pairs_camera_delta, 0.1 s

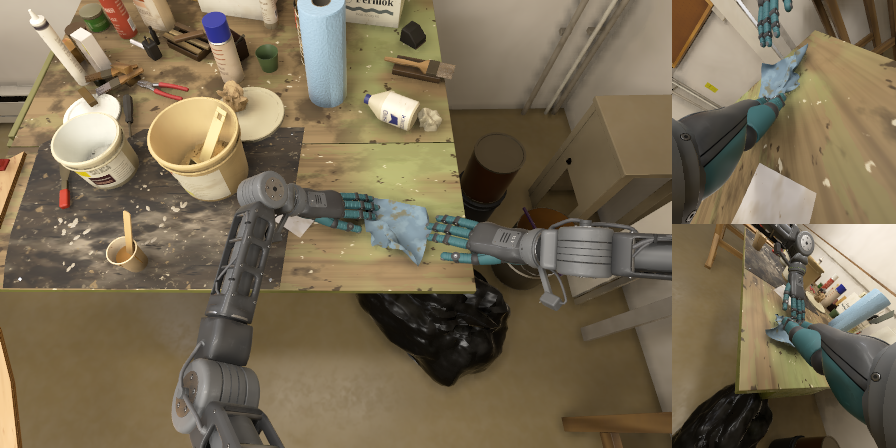R 274 70 789, 0 35 94, -86 -48 18, 29, tips 55 104 74, 27 143 97, 4 154 102, -18 145 98. L -9 0 913, 12 33 94, -98 20 5, 29, tips 56 -104 74, 26 -143 97, 5 -154 102, -17 -145 97. Base. Camera 1587, -4 -46 -89

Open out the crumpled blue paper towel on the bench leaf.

R: position x=-6 y=-25 z=+12 rotation rx=-0.2 ry=-2.5 rz=-4.9 grip=-1 thumb thumb_x=+0 thumb_y=+0 thumb_z=+0 index index_x=+0 index_y=+0 index_z=+0 middle middle_x=+0 middle_y=+0 middle_z=+0 | L: position x=-5 y=+17 z=+15 rotation rx=-2.2 ry=-5.2 rz=+2.6 grip=-15 thumb thumb_x=+0 thumb_y=+0 thumb_z=+0 index index_x=+3 index_y=+9 index_z=+9 middle middle_x=+0 middle_y=+28 middle_z=+22 ring ring_x=-1 ring_y=+1 ring_z=+1 | base forward=+0 left=+0 turn_left=+0.0
